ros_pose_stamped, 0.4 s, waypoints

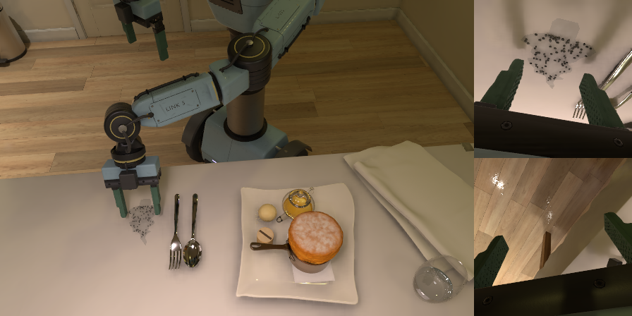R 420 40 240, 0 0 -100, 0 100 0, 110. L 677 254 32, 31 31 -90, -71 71 0, 65. Camera 825 687 684, -47 -43 -77, -65 76 -2
right_pose: {position: {x: 0.4196, y: 0.0404, z: 0.2401}, orientation: {x: 0.000, y: -1.000, z: 0.000, w: 0.000}}
right_gripper: {position: 0.1100}
left_pose: {position: {x: 0.6769, y: 0.2535, z: 0.0325}, orientation: {x: -0.374, y: 0.900, z: 0.086, w: 0.206}}
left_gripper: {position: 0.0649}

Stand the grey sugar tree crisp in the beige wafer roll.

right_pose: {position: {x: 0.4195, y: 0.0404, z: 0.2399}, orientation: {x: 0.000, y: -1.000, z: 0.000, w: 0.000}}
left_pose: {position: {x: 0.6788, y: 0.2533, z: 0.0181}, orientation: {x: -0.373, y: 0.901, z: 0.086, w: 0.206}}
